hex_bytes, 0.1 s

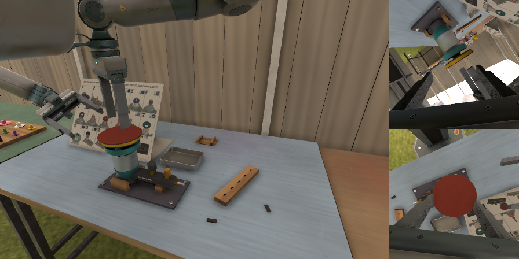R -222 208 538, 0 100 0, -62 0 78, 95. L -353 242 602, 82 19 -53, 56 -42 72, 103. Base. Camera 431, -1 42 91, 100 2 0

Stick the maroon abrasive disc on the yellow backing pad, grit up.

7A57CC7E68007FF85531A7F28077CD800800800246800800800
